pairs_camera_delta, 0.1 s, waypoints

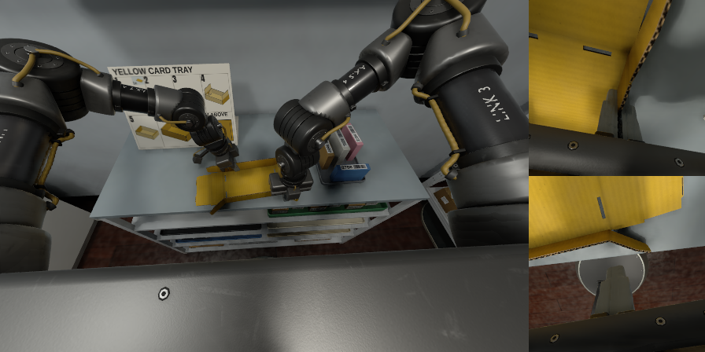R 70 68 561, -1 53 85, 99 -13 9, 0. L -109 -33 682, 28 46 84, -17 -84 52, 2. Base. Head -3 58. Camera 582, 0 -53 -85

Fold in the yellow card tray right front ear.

R: position x=+0 y=+17 z=+32 rotation rx=+0.0 ry=+0.0 rz=-0.5 | L: position x=+0 y=+4 z=+7 rotation rx=-0.9 ry=-0.4 rz=-0.1 grip=-2 | base forward=+0 left=+0 turn_left=+0.0 | head pan=+0.6 tilt=-0.4
